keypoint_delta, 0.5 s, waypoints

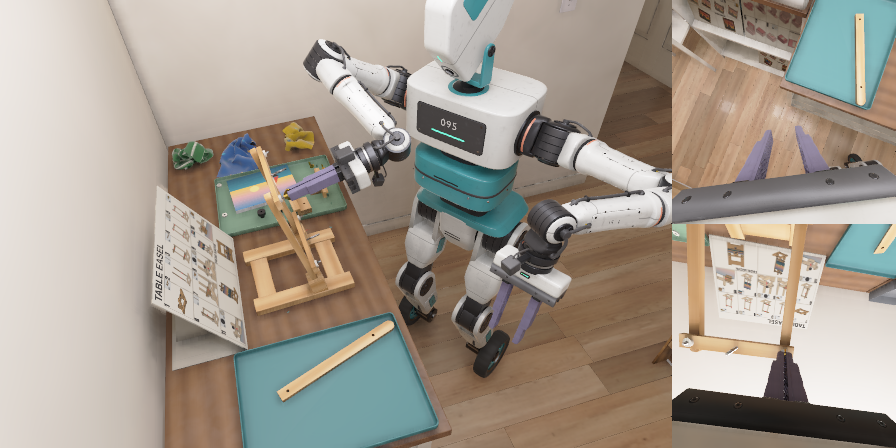R -154 673 818, -93 23 -29, 29 -2 -96, 3. L 274 834 540, -18 97 -18, -70 0 72, 42. Base. Camera 1042, -6 69 72, 100 9 0

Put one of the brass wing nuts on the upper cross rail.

R498502499507518495494476506 L500500500
